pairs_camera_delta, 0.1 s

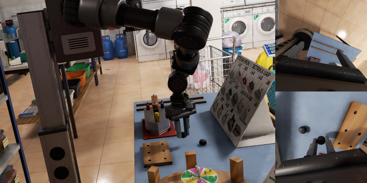R 174 161 1251, 13 95 28, -87 25 -43, 26. L -1 -266 1803, 12 95 28, 98 -16 13, 110. Base. Camera 582, -12 -95 -28

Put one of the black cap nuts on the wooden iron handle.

R: position x=-15 y=-55 z=+16 rotation rx=+0.2 ry=+3.2 rz=+1.5 grip=-7 | L: position x=+0 y=+0 z=+1 | base forward=+0 left=+0 turn_left=+0.0
